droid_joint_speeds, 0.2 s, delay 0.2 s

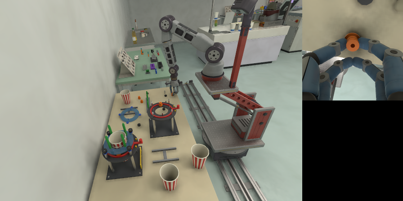R joints 30 55 138 0 -13 46, 517 -161 26, 0 0 -100, 26 -97 0, 13, tips 18 -14 146, 18 15 146, -18 5 143, -18 -6 143. Torso joints 501. Base. Camera 739 1102 830, 1 -83 -56, -99 6 -11

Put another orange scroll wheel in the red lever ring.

[-0.62, -0.43, 0.14, -0.07, 0.32, 0.73, 1.00, 0.000, 0.000, 0.000, 0.000, 0.000, 0.000, 0.000, 0.000, 0.000, 0.000, 0.000, 0.000, 0.000, 0.000, 0.000, 0.00]
